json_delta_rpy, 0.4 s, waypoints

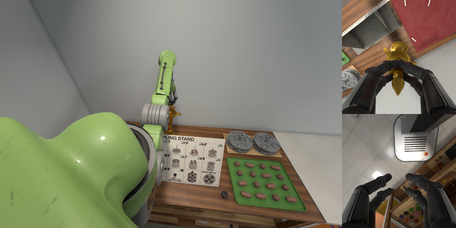R 192 -176 808, 0 0 -100, 0 100 0, 29, tips 18 -23 147, 18 23 146, -18 23 146, -18 -23 147. L 489 575 1165, 0 0 -100, -21 98 0, 0, tips 18 4 145, 18 -5 145, -18 -19 146, -18 16 146. Base. Head 50 42. Camera 87 66 1656, 48 57 -67, 77 -64 0

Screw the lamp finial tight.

{"right": {"position": {"x": -0.1, "y": 0.1, "z": 0.1}, "thumb": {"thumb_x": 0.0, "thumb_y": -0.2, "thumb_z": 0.0}, "index": {"index_x": 0.0, "index_y": 0.2, "index_z": 0.0}, "middle": {"middle_x": 0.0, "middle_y": 0.2, "middle_z": 0.0}, "ring": {"ring_x": 0.0, "ring_y": -0.2, "ring_z": -0.1}}, "left": {"position": {"x": -0.3, "y": 3.3, "z": 0.7}, "rotation": {"roll": 0.3, "pitch": -0.2, "yaw": -10.2}, "thumb": {"thumb_x": 0.0, "thumb_y": -25.2, "thumb_z": -17.5}, "index": {"index_x": 0.0, "index_y": 36.0, "index_z": -26.9}, "middle": {"middle_x": 0.0, "middle_y": 41.9, "middle_z": -25.5}, "ring": {"ring_x": 0.0, "ring_y": -40.6, "ring_z": -26.3}}}
